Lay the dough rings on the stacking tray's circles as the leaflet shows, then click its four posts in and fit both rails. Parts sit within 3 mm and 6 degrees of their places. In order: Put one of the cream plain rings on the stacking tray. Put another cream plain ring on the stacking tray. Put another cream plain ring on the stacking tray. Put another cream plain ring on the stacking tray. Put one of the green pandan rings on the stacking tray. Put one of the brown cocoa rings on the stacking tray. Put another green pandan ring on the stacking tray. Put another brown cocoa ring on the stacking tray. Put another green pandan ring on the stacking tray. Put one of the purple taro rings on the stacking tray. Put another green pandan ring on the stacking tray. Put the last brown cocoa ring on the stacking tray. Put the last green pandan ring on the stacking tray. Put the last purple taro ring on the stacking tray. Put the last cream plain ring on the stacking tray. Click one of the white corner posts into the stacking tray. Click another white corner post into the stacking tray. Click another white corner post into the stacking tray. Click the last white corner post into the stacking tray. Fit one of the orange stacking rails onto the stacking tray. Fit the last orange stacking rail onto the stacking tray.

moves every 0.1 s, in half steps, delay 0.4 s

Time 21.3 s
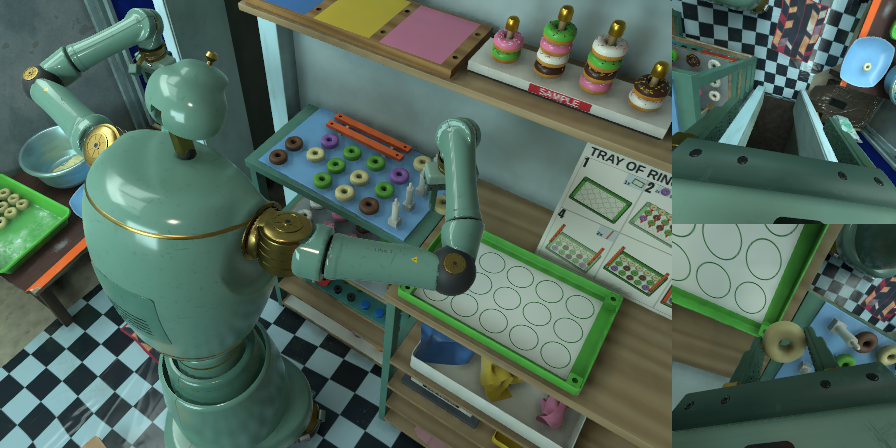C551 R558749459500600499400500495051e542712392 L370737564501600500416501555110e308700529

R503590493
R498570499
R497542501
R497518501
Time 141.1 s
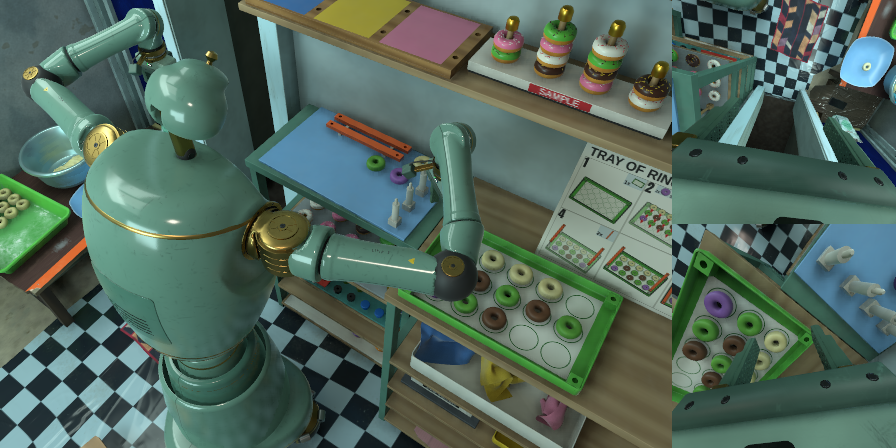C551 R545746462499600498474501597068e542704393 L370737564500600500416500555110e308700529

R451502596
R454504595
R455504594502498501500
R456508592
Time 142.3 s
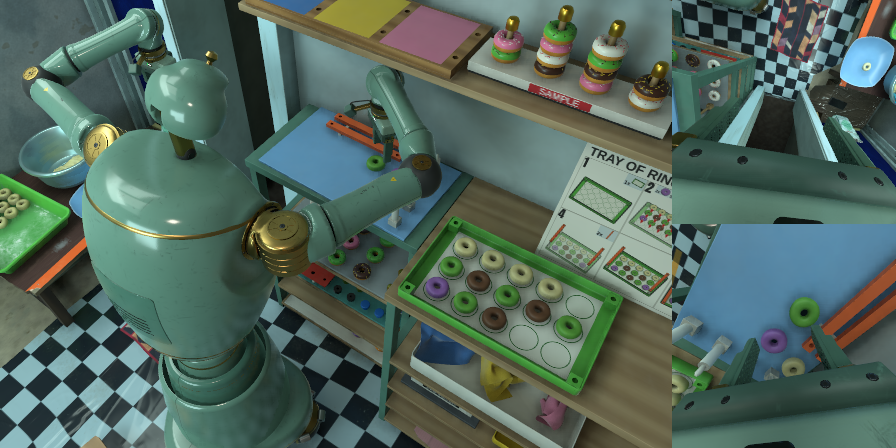C551 R516756520499600498472502596068e532705449 L370737564500600500416500555110e308700529

hold
hold
hold
hold
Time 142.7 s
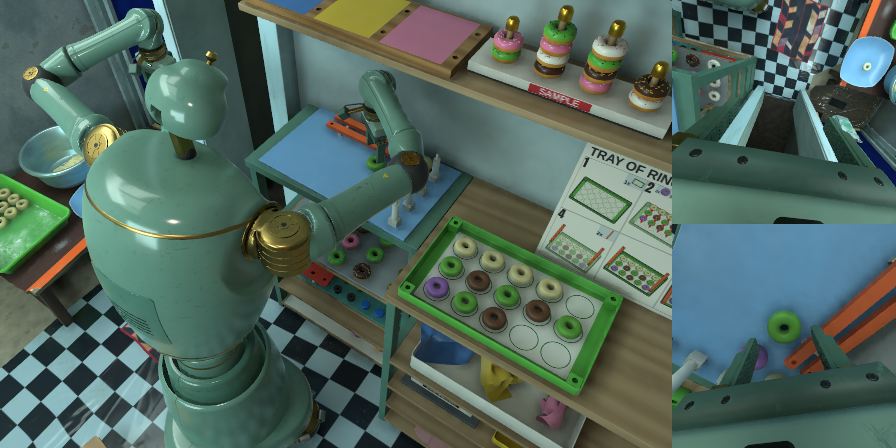C551 R513763527499600499471501596068e527710457 L370737564500600500416500555110e308700529

hold
hold
R501500498
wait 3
R500512500e497516501
R502528501
R502540501
R501546503
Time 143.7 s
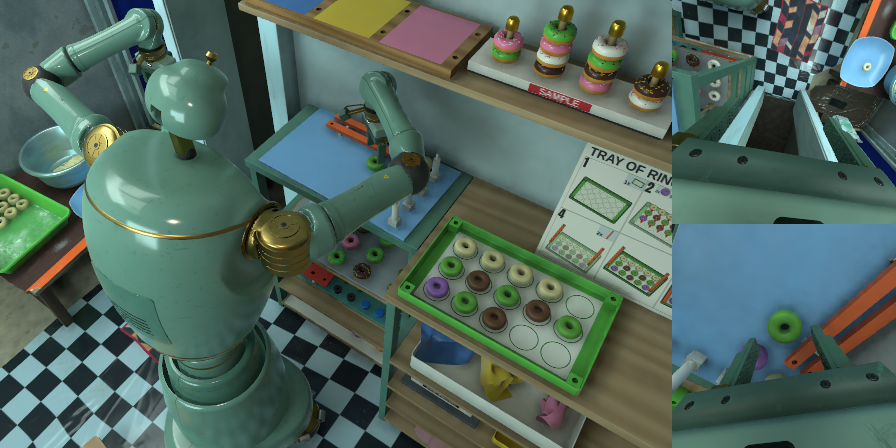C551 R514763527499600499471501596068e528710456 L370737564500600500416500555110e308700529

R499538502
R500524500
R500510500
hold
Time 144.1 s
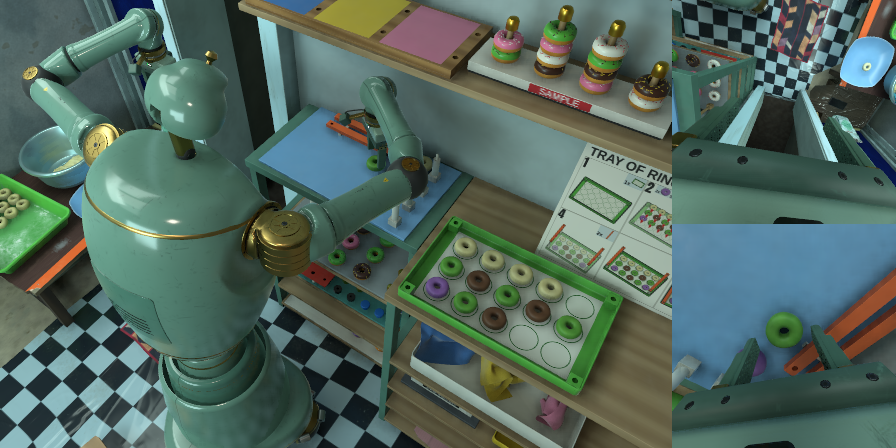C551 R514770527499600499471501596068e527716457 L370737564500600500416500555110e308700529

hold
R499500497500500500480
hold
hold
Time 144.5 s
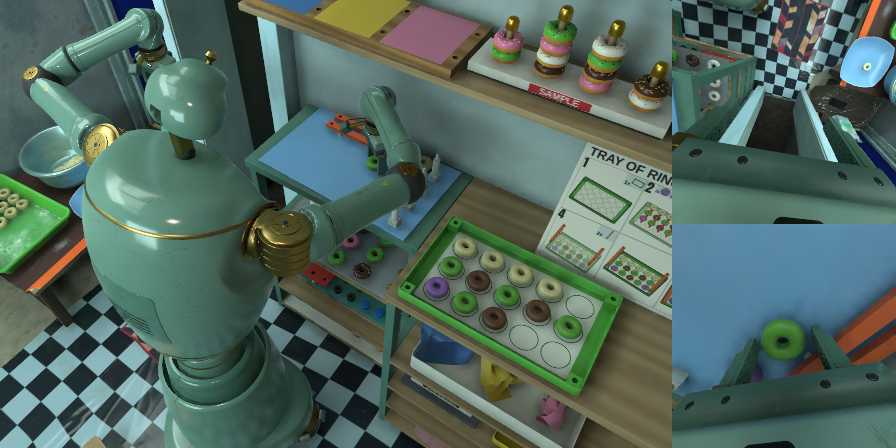C551 R514775527499600499471501596068e526718457 L370737564500600500416500555110e308700529

hold
R500496500500500500494
R501484498
R502468496
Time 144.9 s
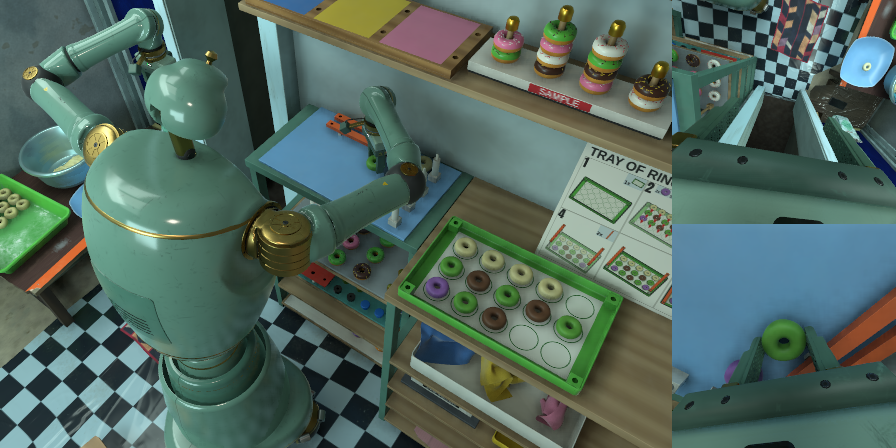C551 R514775527499600499471501596053e526718457 L370737564500600500416500555110e308700529

R504444491
R508430484
R510442478
R510466478
R506486487
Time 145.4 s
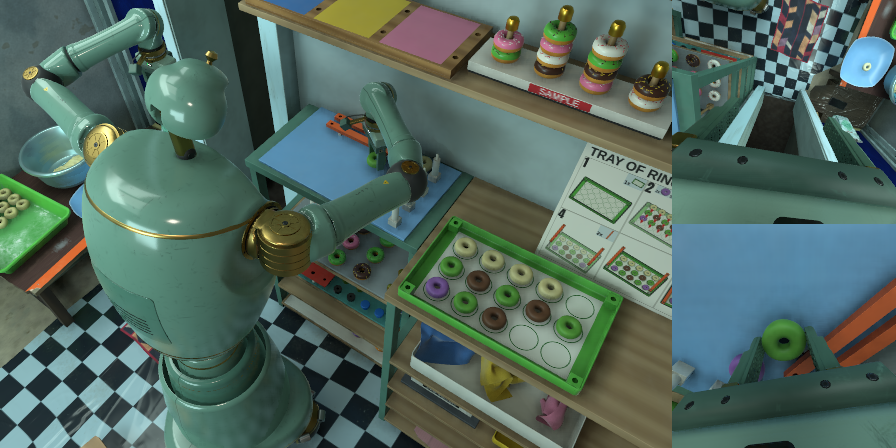C551 R514770527499600499471501596053e527716456 L370737564500600500416500555110e308700529

hold
hold
hold
R501498498
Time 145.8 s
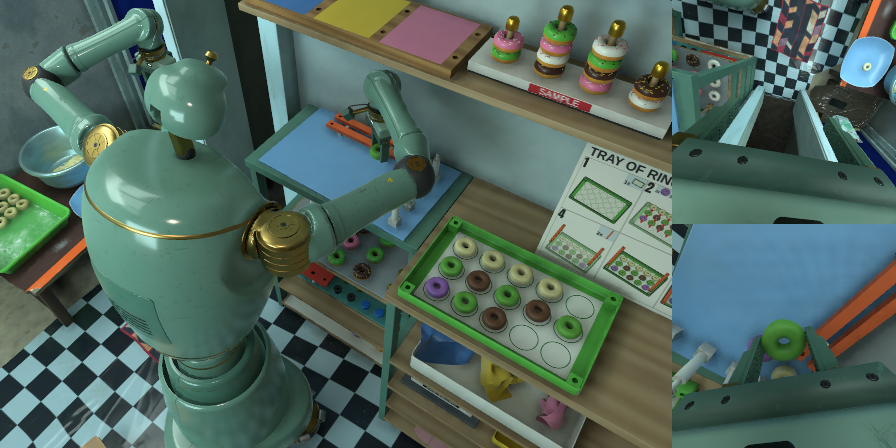C551 R517760523499600499471501596053e530709453 L370737564500600500416500555110e308700529

R504490491
R510476480
R519458460
R534444439
R544446423
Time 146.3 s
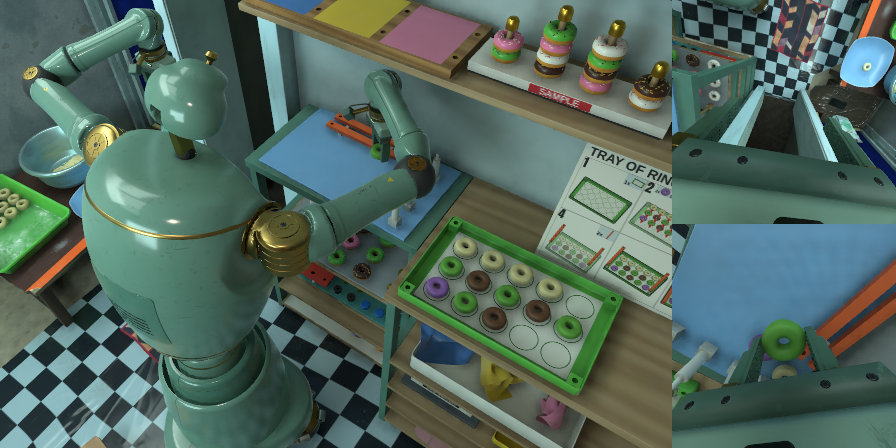C551 R517760522499600499471501596053e531709452 L370737564500600500416500555110e308700529

R546458414
R549474408497502501500
R553490404
R556500403e522512404
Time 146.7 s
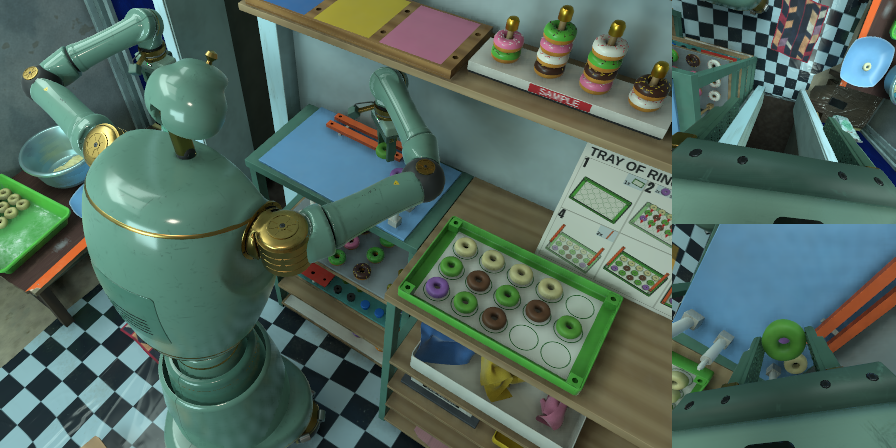C551 R522750513499600500471500596053e537703440 L370737564501600500416501555110e308700529

R556502403500502500500
R554502402
R552498401
R552498401497502501500
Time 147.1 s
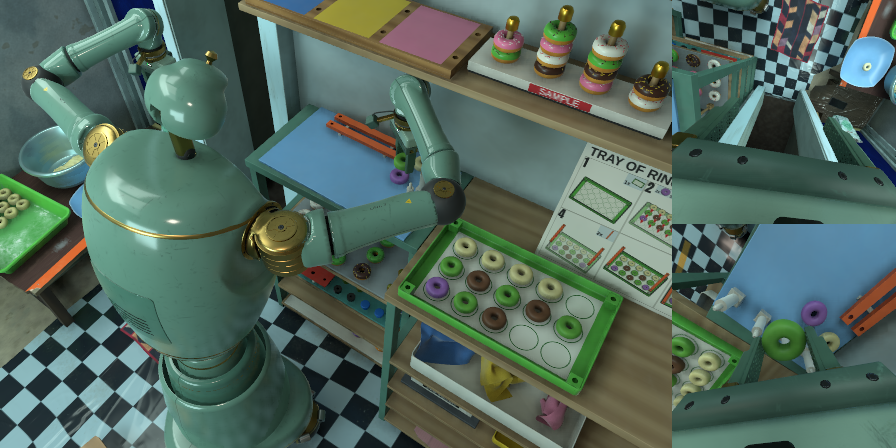C551 R533746493499600499472500596053e543702420 L370737564501600500416501555110e308700529

R554498402
R555496400
R554496402
R554496402498502499500
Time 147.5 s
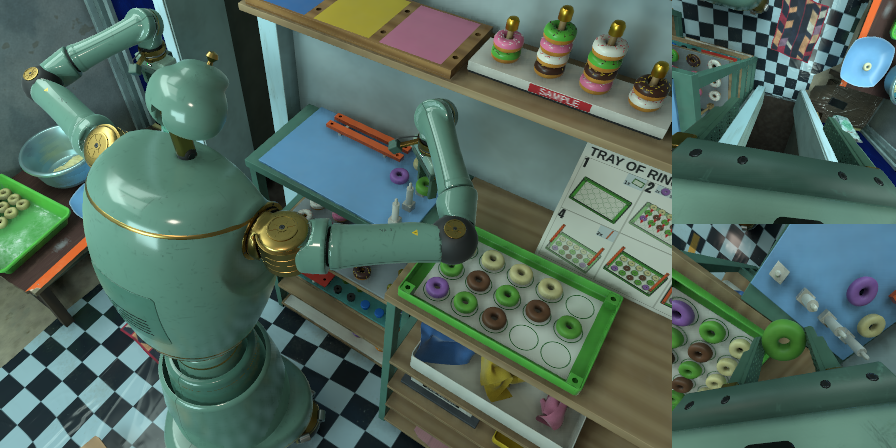C551 R545746472499600500473500596053e543704399 L370737564501600500416501555110e308700529

R552498401
R552498401
R552498401500502500500
R553500404
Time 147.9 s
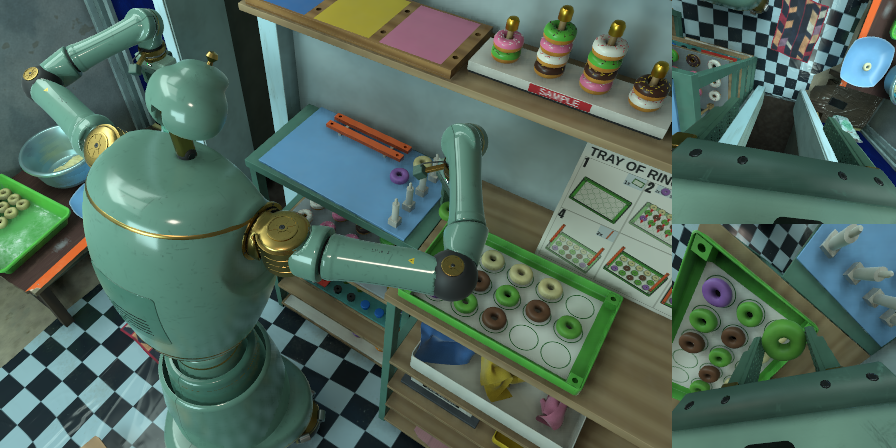C551 R557746451499600499474500596053e539705381 L370737564501600500416501555110e308700529

R552502410
R552504410
R554508406498502499500
R554514406
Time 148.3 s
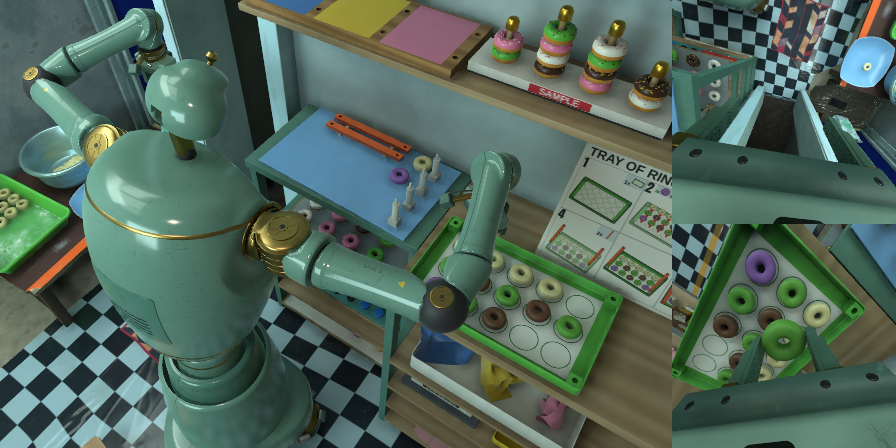C551 R568745429498600500475500597053e533706368 L370737564501600500416501555110e308700529

R552524407
R545542420
R535566437
R523586458499502497500e495512491
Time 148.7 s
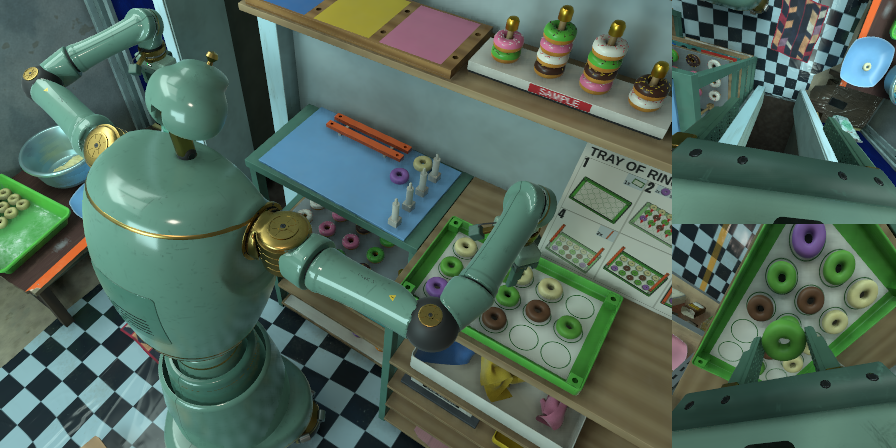C551 R578747412498600499475500597053e529706363 L370737564501600500416501555110e308700529

R511594483e500514496
R503582499
R498558504
R498532504
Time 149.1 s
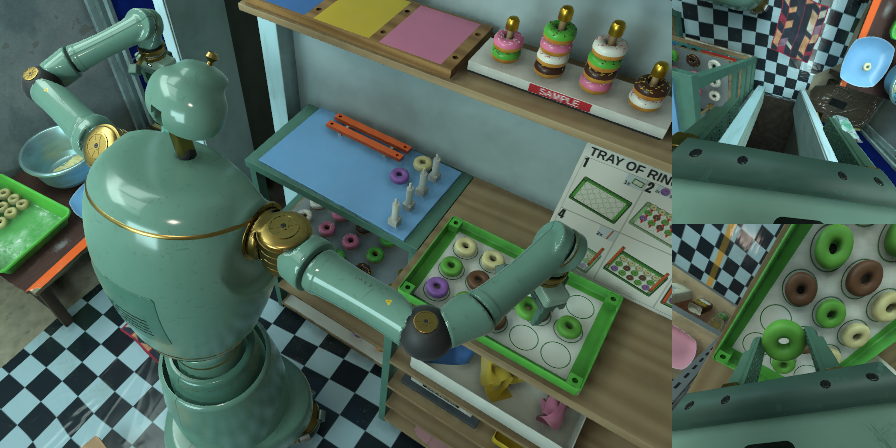C551 R588756395498600499476500597053e527706360 L370737564501600500416501555110e308700529

hold
R499502502
hold
hold
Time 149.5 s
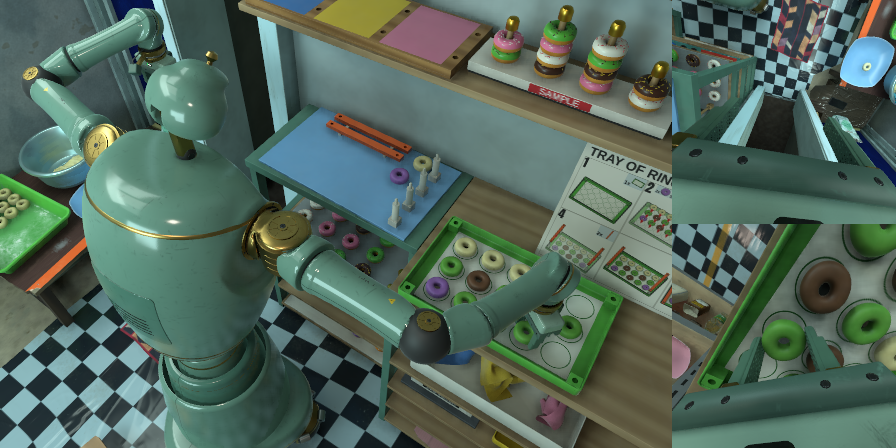C551 R589773392499600499477501597053e527708360 L370737564500600500416500555110e308700529

R500498500
hold
R501500498
R501502498500500500514
R501502498500500500511
hold
R498500499
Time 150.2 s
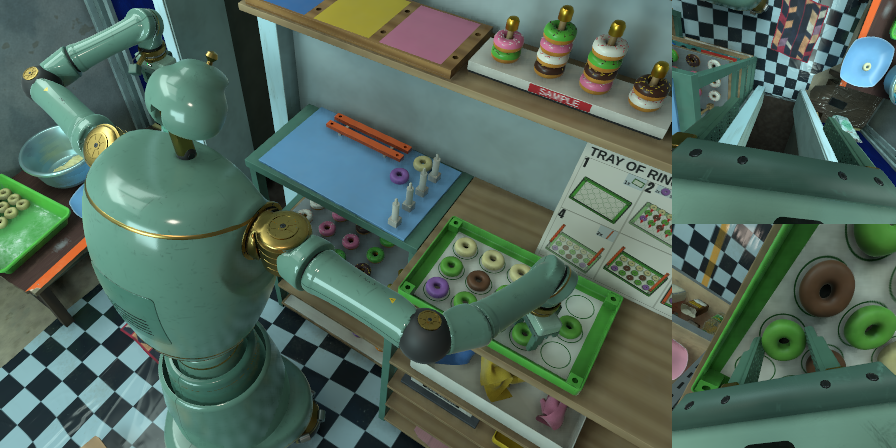C551 R589775393499600499477501597053e527708360 L370737564500600500416500555110e308700529

R498496499
R500478500
R501456503
R494430513
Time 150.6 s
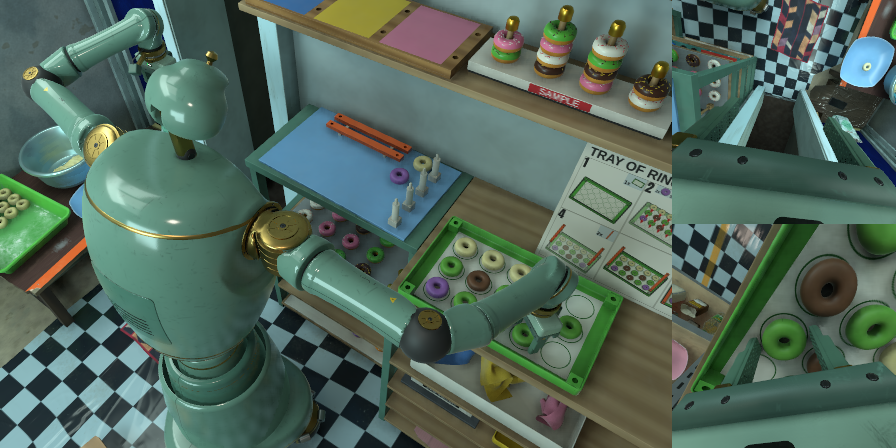C551 R590775392499600499477501597064e527708360 L370737564500600500416500555110e308700529

R485412526500498500504
R473416547500496500500
R462432568499496502500
R456454586499496502500
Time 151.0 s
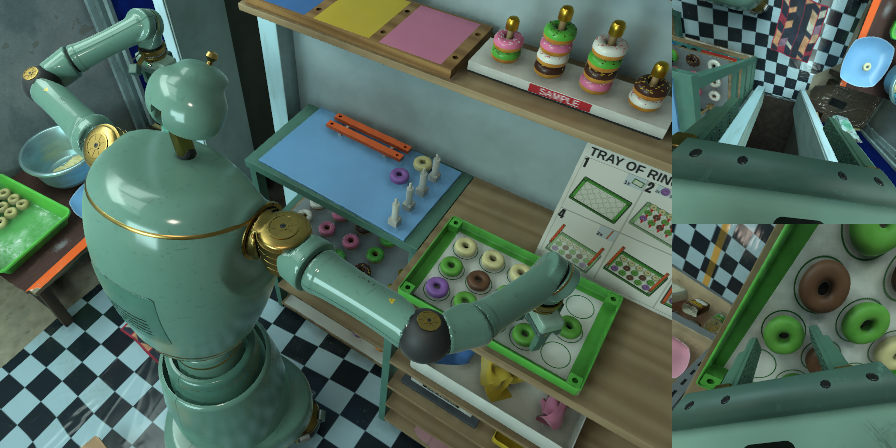C551 R589769393499600499477501597064e526707359 L370737564500600500416500555110e308700529

R452472595499494502500
R452484599
R452492599502494501500
R451496601502494501500
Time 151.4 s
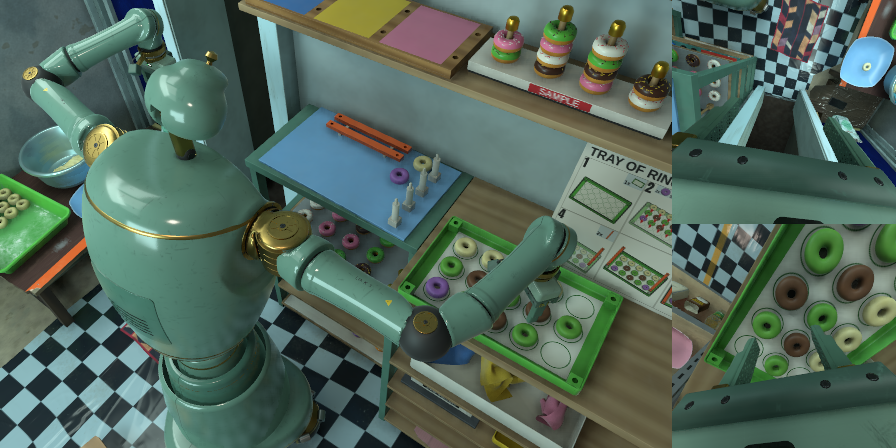C551 R583752405499600499474501597068e528706361 L370737564500600500416500555110e308700529

R451498601502494501500
R451498601499494502500
R450498598500494500500e530498566
R450498598502496501500e525490563
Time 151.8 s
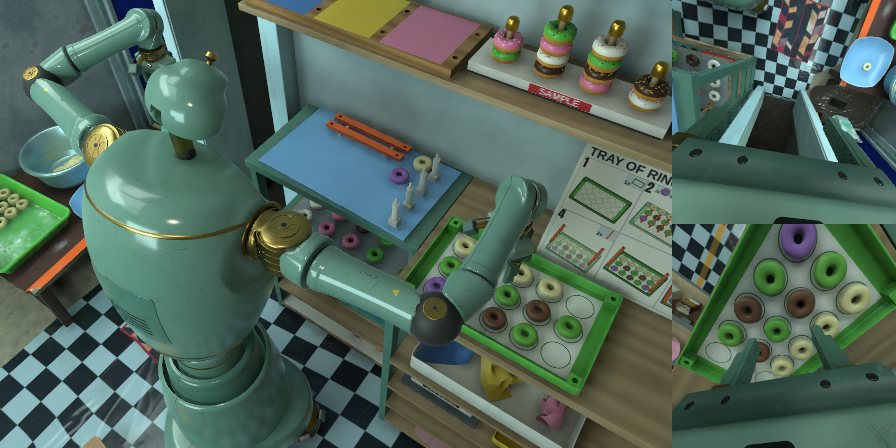C551 R574749423499600499471501596068e532706367 L370737564500600500416500555110e308700529

R451498596502496501500e522490569
R452500595502494501500e520496574
R449500595502494501500
R449500595500494500500
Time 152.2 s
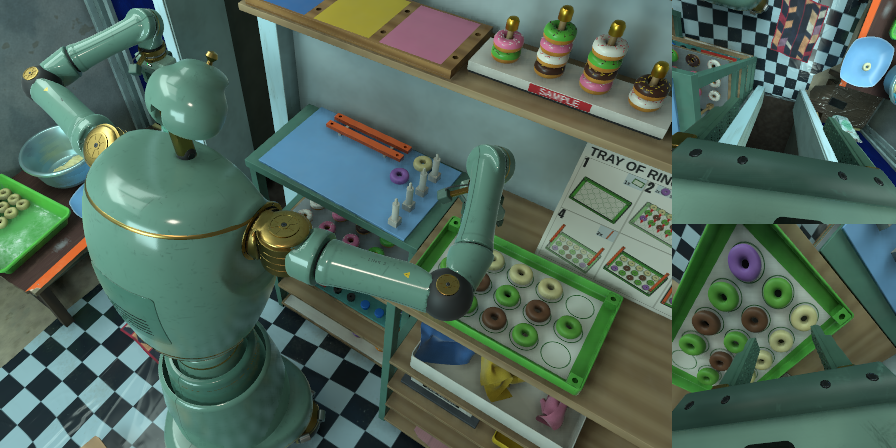C551 R562749448499600498466501594068e540705384 L370737564500600500416500555110e308700529

R450500598500494500500
R454500600502494501500
R455498598
R452498595503496499500
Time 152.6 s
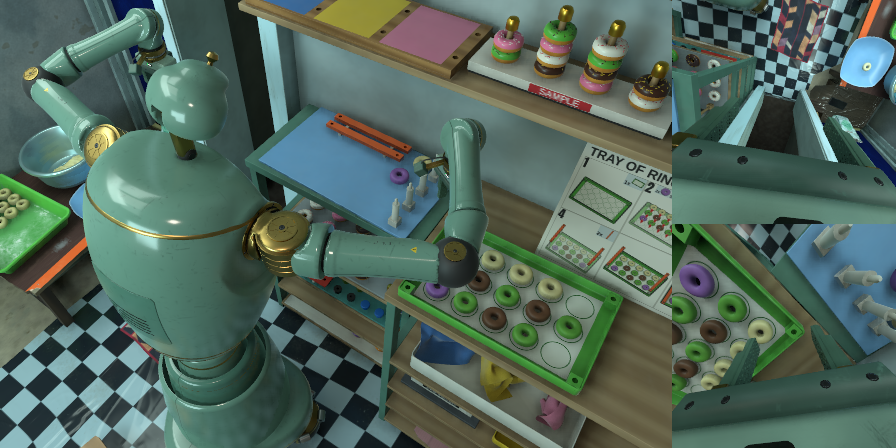C551 R552749469499600499463501593068e544704402 L370737564500600500416500555110e308701529

R448498595501494498500
R447498596500494500500
R454504591502494501500
R466532566
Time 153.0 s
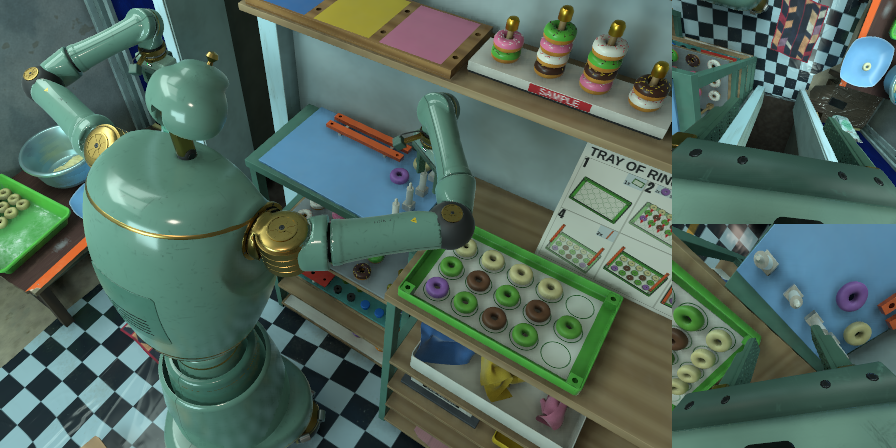C551 R542749490499600498460501591068e543703422 L370737564500600500416500555110e308701529

R480558537503498499500
R493562514
R501550503
R503526499
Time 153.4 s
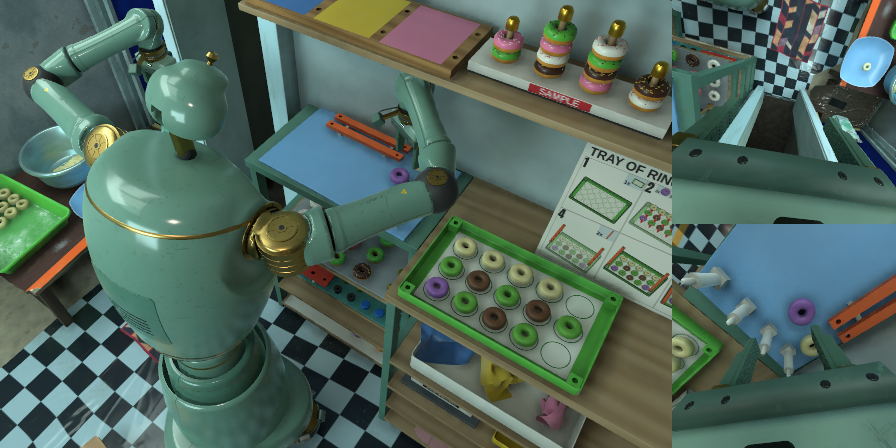C551 R531750510499600498456501590068e537703441 L370737564500600500416500555110e308701529

R501508498
hold
hold
R502514501
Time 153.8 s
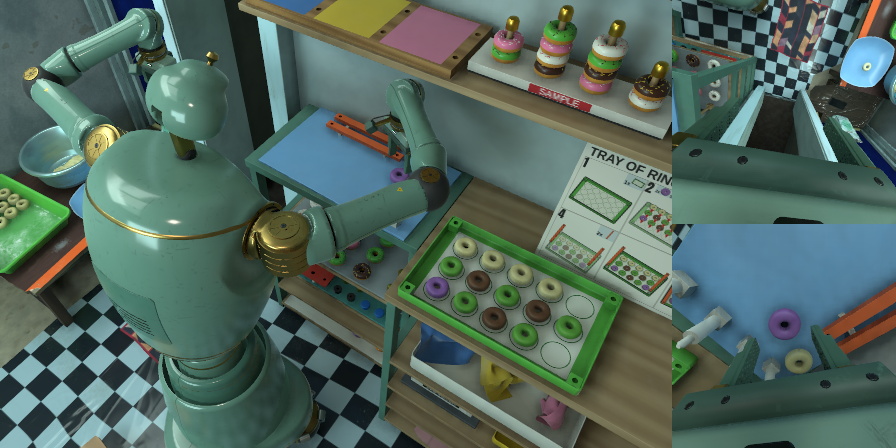C551 R530762513499600498455501589068e536709443 L370737564500600500416500555110e308701529

R501532503
R499546502
R499550502
R500540500
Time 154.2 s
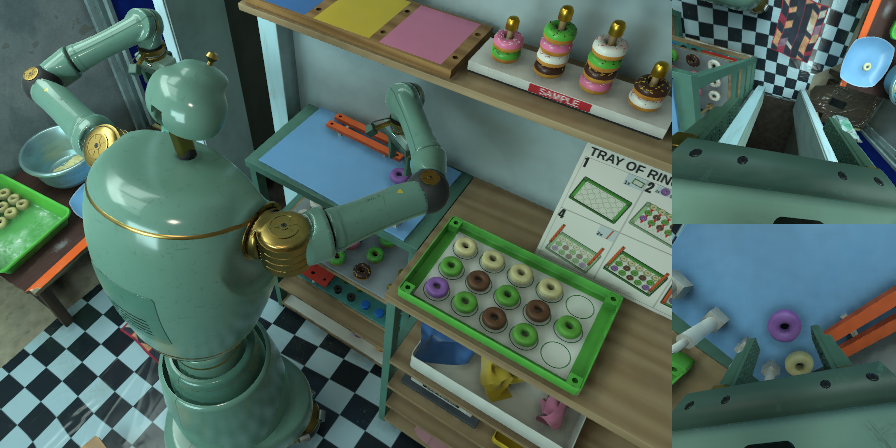C551 R530763513499600499455501589068e536709442 L370737564500600500416500555110e308701529

R500524500
hold
hold
R501500498500500500480
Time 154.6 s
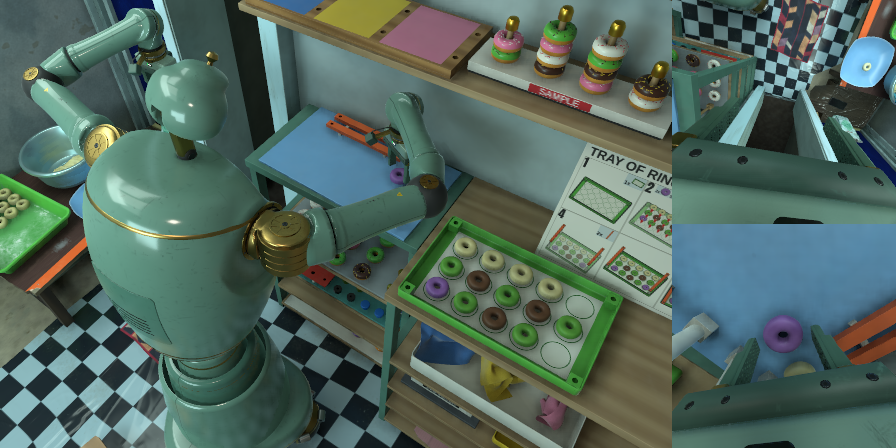C551 R530773514499600499455501589068e535715443 L370737564500600500416500555110e308701529

hold
hold
hold
R498496499
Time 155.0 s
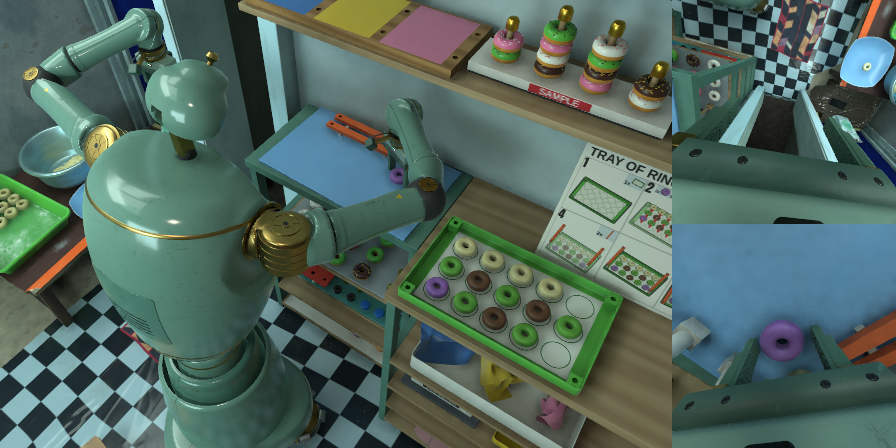C551 R530775514499600499455501589068e535716443 L370737564500600500416500555110e308701529

R500486500500500500495
R500472500
R502450501
R503434499
R501440498
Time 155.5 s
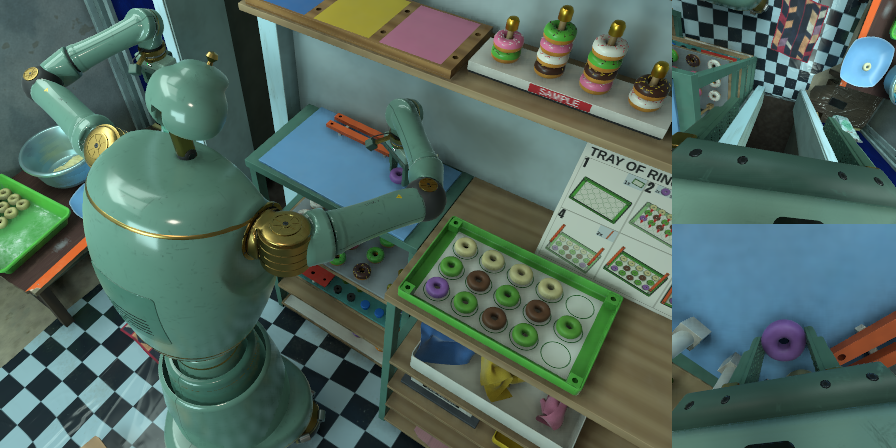C551 R530775514499600499455501589053e535716443 L370737564500600500416500555110e308701529

R501460498
R501482498
hold
hold
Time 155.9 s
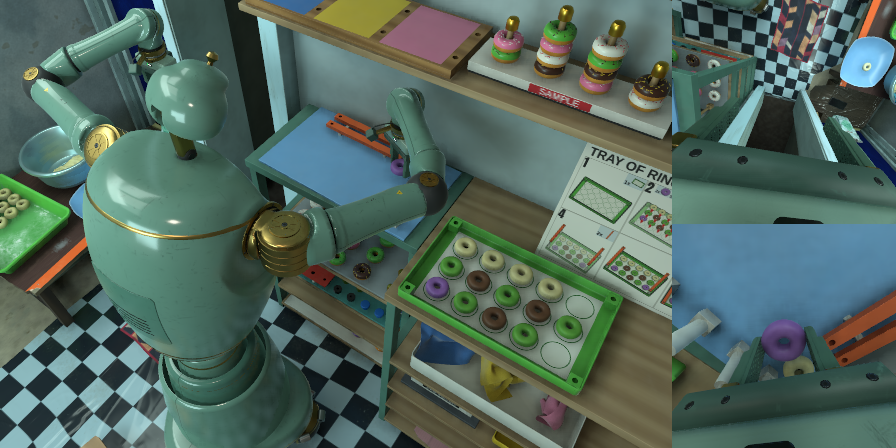C551 R530764514499600499455501589052e536709443 L370737564500600500416500555110e308701529

R498478499
R497454496
R503436488
R514434471e508472479
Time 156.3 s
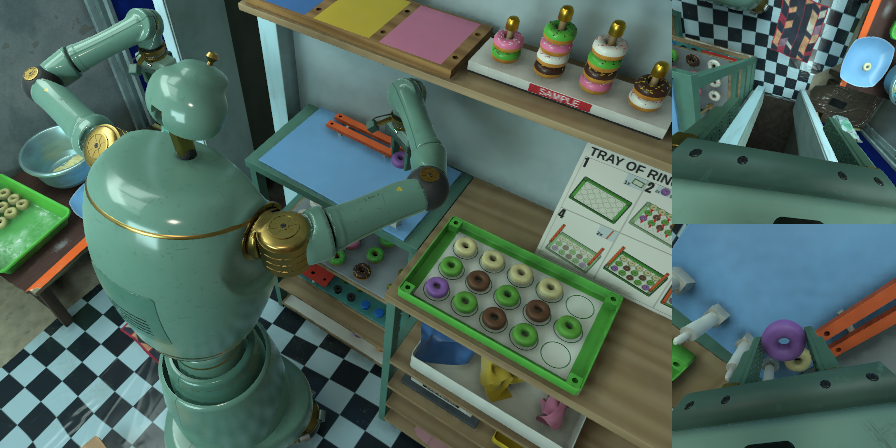C551 R530760514499600499455501589052e536708443 L370737564500600500416500555110e308701529

R530456443500502500500
R545484417500506500500
R551498405
R551500403497504501500
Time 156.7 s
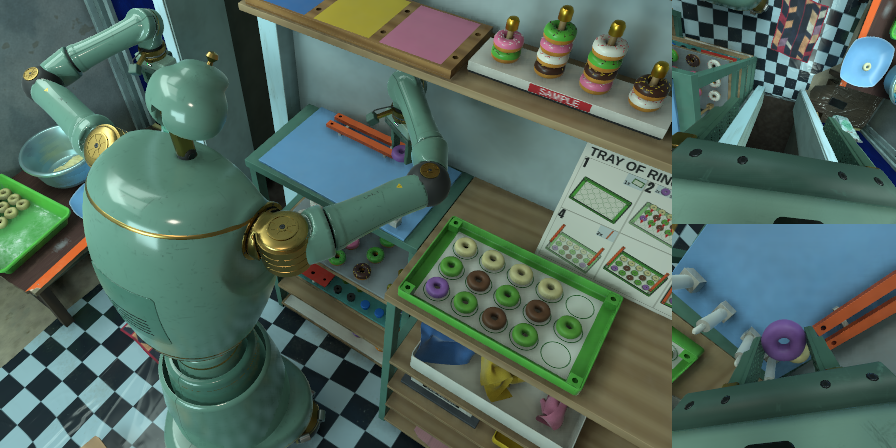C551 R531752513499600499455501589052e536703442 L370737564500600500416500555110e308701529

R552498405497506501500
R553498404
R551500403500504500500
R551500403500506500500
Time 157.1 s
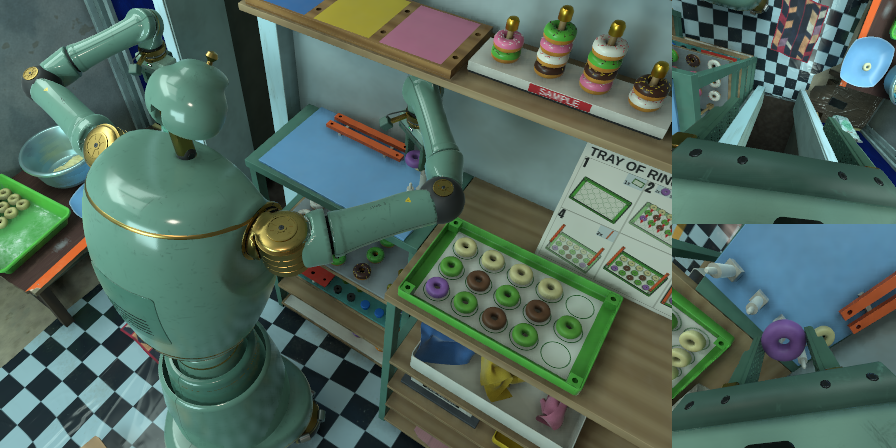C551 R539746498500600500457500590052e541701427 L370737564500600500416500555110e308700529

R555500404497506501500
R557500405497504501500
R555502404498504499500
R554502402500506500500
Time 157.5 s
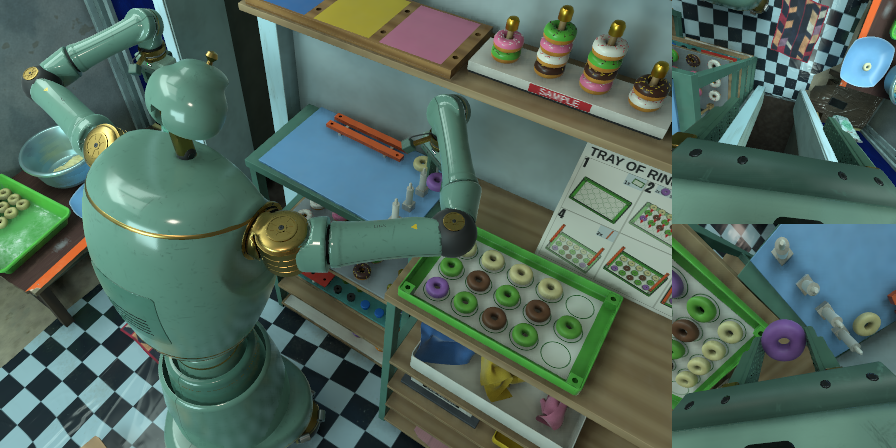C551 R552746475499600500461500592052e543703402 L370737564501600500416501555110e308700529

R555500400500506500500
R556500403
R553500404498504499500
R551498403498506499500
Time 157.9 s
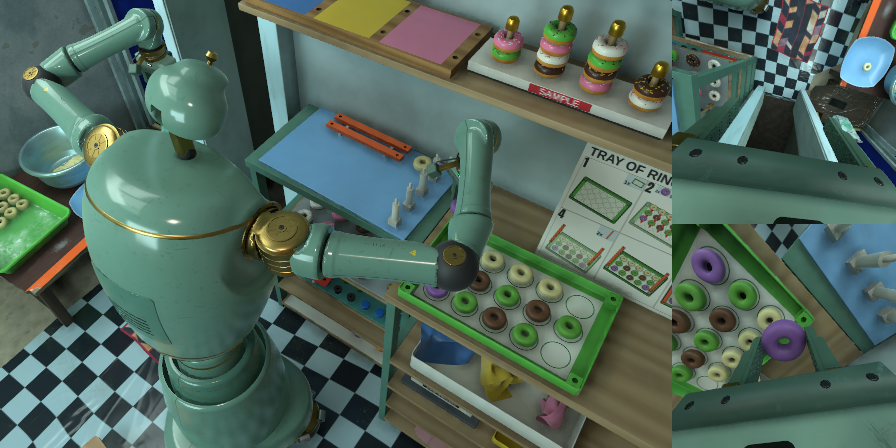C551 R564746454499600499464501593052e540704386 L370737564501600500416501555110e308700529

R551498403498506499500
R553498404500504500500
R555500404500504500500
R555502404499506497500
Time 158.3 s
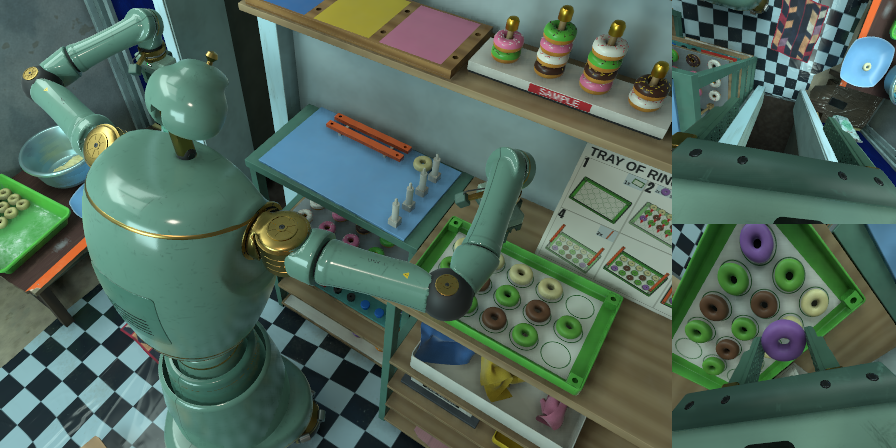C551 R576746433499600499468500595052e536705374 L370737564500600500416501555110e308700529

R556504403499506497500
R553506404498504499500
R552514405498504499500
R547526412499504497500
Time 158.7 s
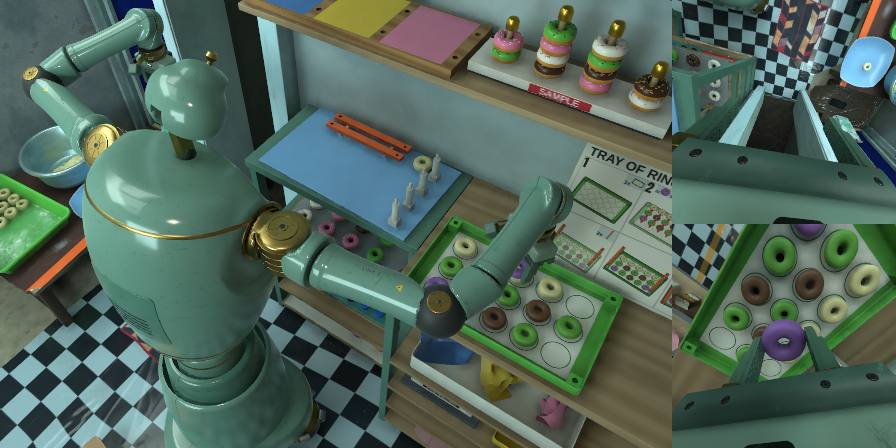C551 R588746412498600499471500596052e533706368 L370737564500600500416500555110e308700529

R538550430499504497500
R527574449
R515590474
R505590494
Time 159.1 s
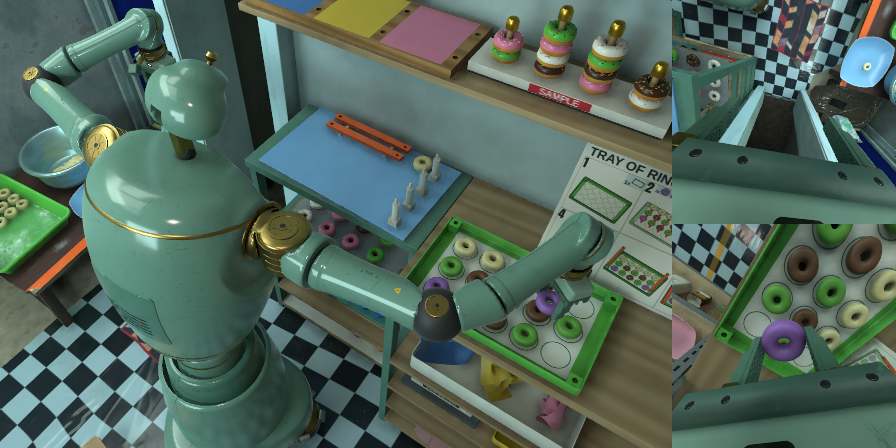C551 R599749391498600500474500597052e533706369 L370737564500600500416500555110e308700529

R502570501
R501546503
R499522502
R499506502500502500500
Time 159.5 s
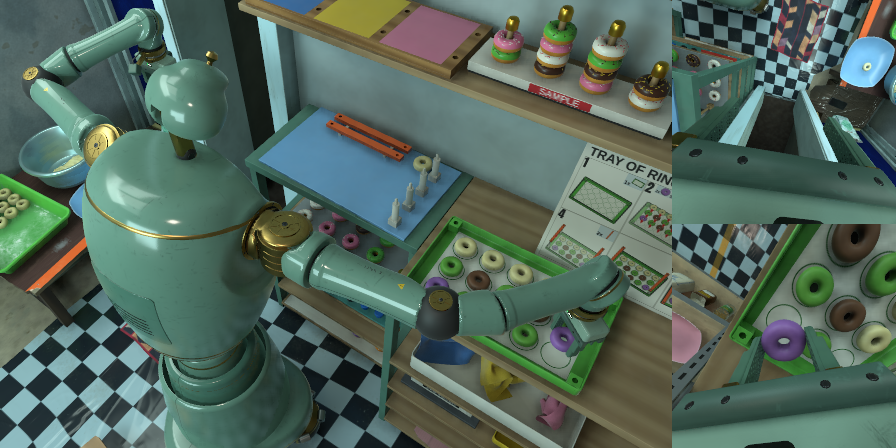C551 R604766381498600499476501597052e534707370 L370737564500600500416500555110e308700529

hold
hold
hold
hold
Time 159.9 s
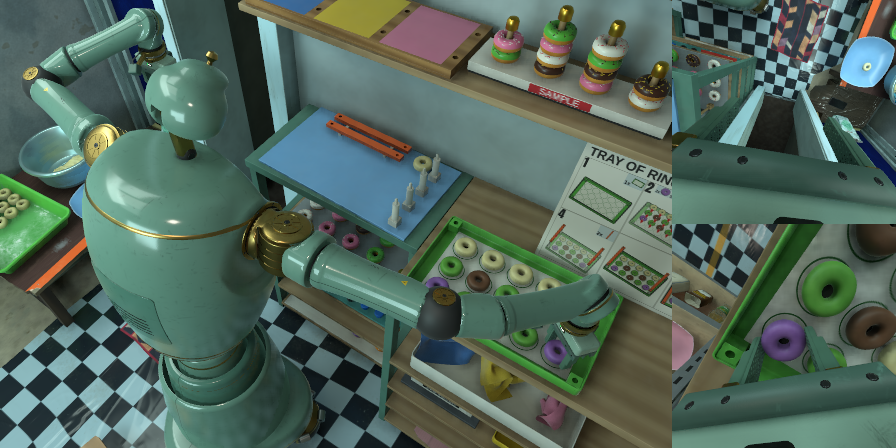C551 R604774382499600499476501597052e534708370 L370737564500600500416500555110e308700529

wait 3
R497504501
R499508502500500500514
R500506500500500500512
hold
hold
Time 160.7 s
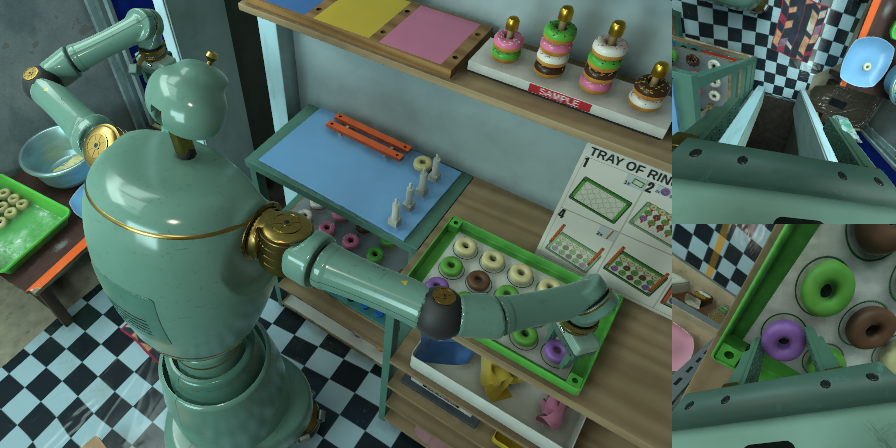C551 R604774382499600499477501597052e534708371 L370737564500600500416500555110e308700529

R498496499
R500480500
R500458500
R497430507
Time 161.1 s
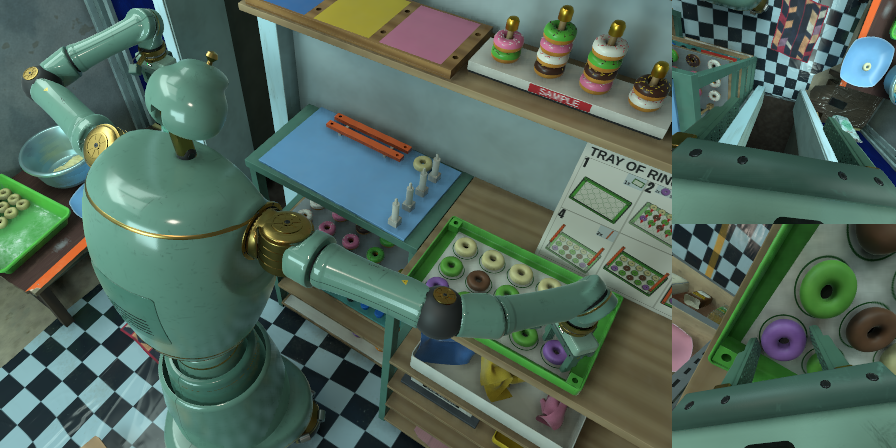C551 R604776382499600499476501597064e534709371 L370737564500600500416500555110e308700529

R491410518501502498531
R483408540501504498500
R474418563502506496500
R470438581500510496500
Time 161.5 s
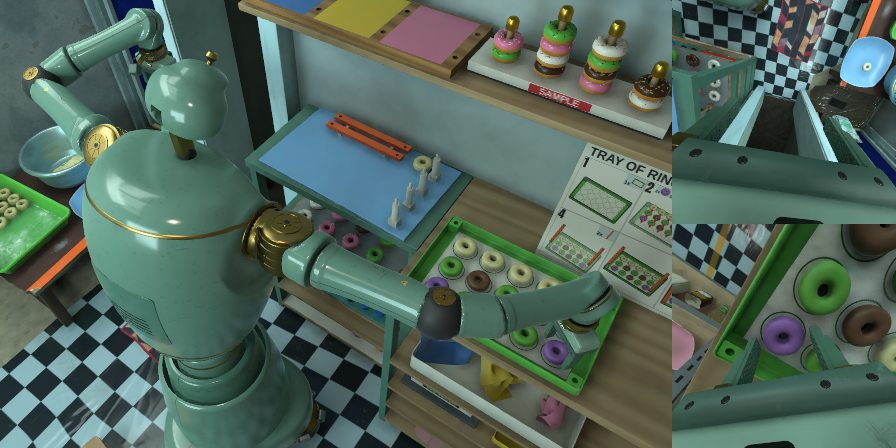C551 R604769382499600499476501597064e534707370 L370737564500600500416500555110e308700529

R465460590500512496500
R462478597502510496500
R458490602502510496500
R458496602502512496500
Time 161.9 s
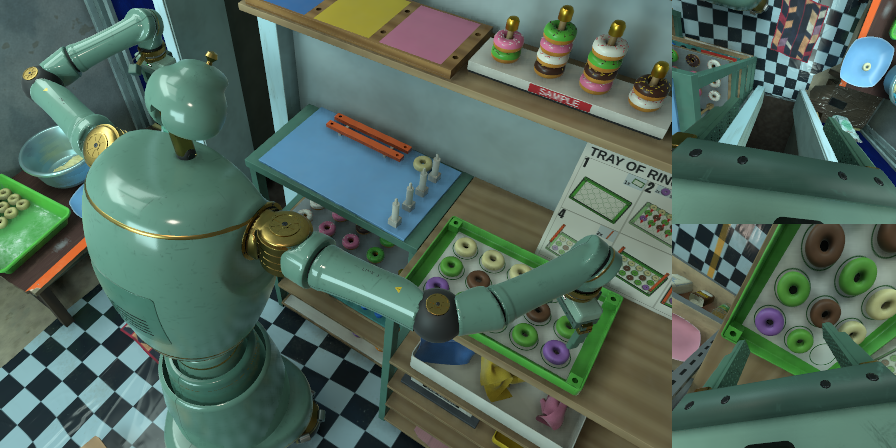C551 R601752391501600500479500598095e532706368 L370737564500600500416500555110e308700529

R458498602503512495500
R456498601503512495500
R452500604502510496500e521498539
R454502600500510496500e522494546
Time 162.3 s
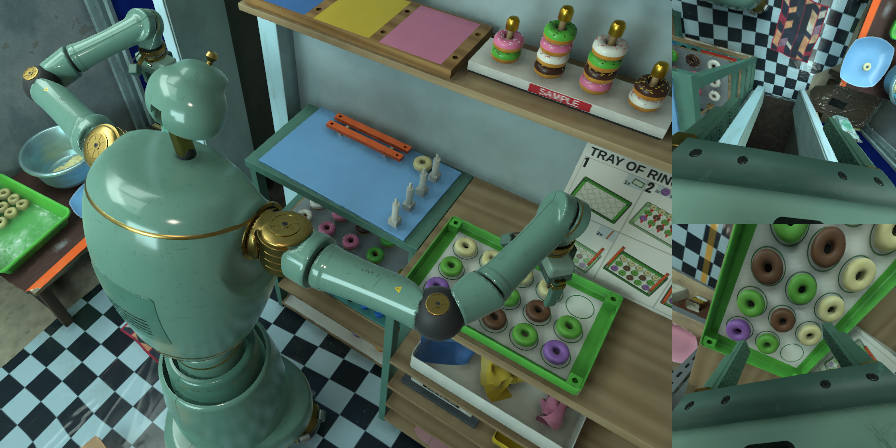C551 R593746411505600499487501599095e533705369 L370737564500600500416500555110e308700529

R457502599501512494500e521496552
R456502601501512494500e521498561
R455500603500510496500e521494568
R454498600503510495500
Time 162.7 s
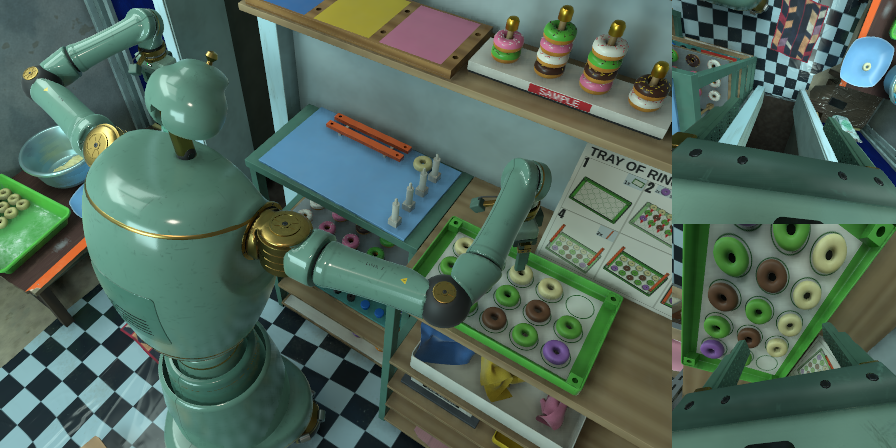C551 R583746433509600500496501600095e537706376 L370737564500600500416500555110e308700529

R457496597501512494500
R459496598500512496500
R458498600500510496500
R460500601501510494500
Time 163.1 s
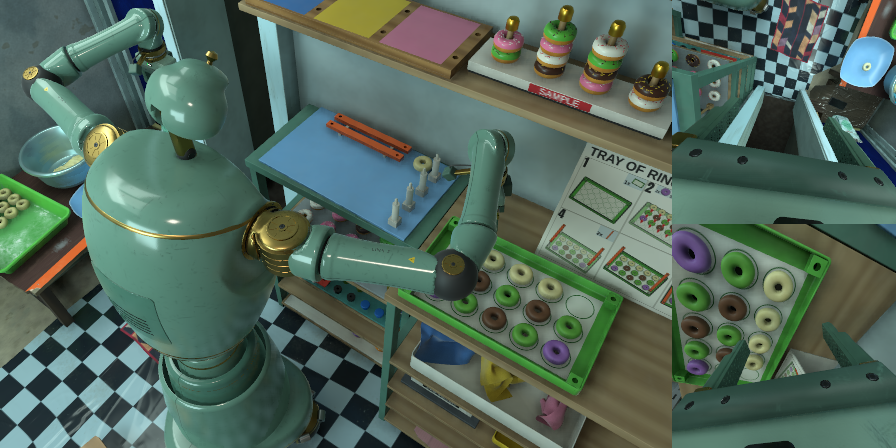C551 R572747458515599498506501600095e542704394 L370737564500600500416500555110e308701529

R464500598501510494500
R463498595501510494500
R461496594499510493500
R460496596499512493500
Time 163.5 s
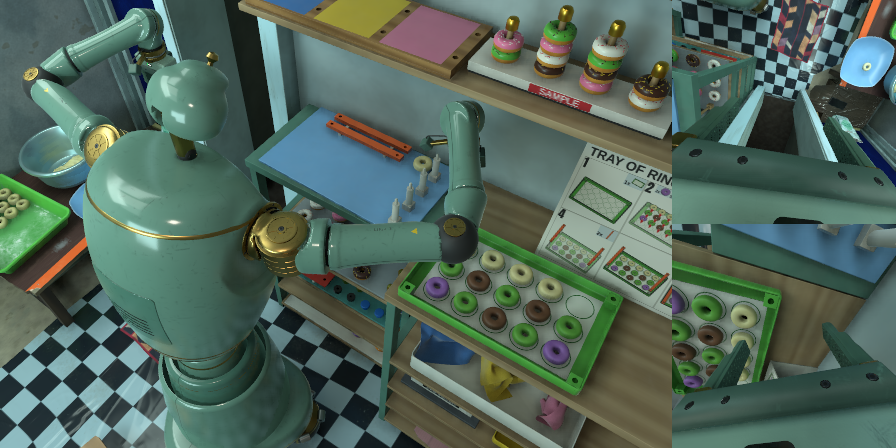C551 R565746477518598496514501599095e544702409 L370737564500600500416500555110e308701529

R462498597501512494500
R462506593501510494500
R464518580501508494500
R475546552
